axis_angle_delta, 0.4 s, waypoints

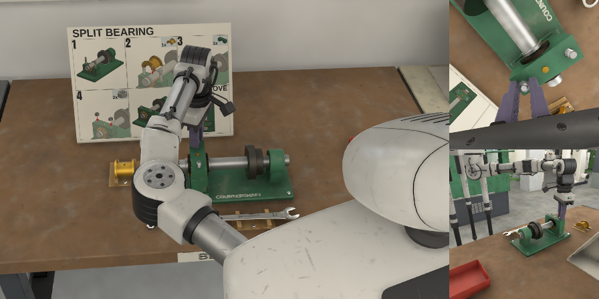R 865 -9 999, 0 0 -100, -75 66 0, 16. Camera -80 343 1908, 67 -30 -68, -39 -92 3

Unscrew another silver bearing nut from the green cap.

position: 0.0 0.0 0.0; rotation: 0.00 0.00 1.00 52.1; gripper: 0.0
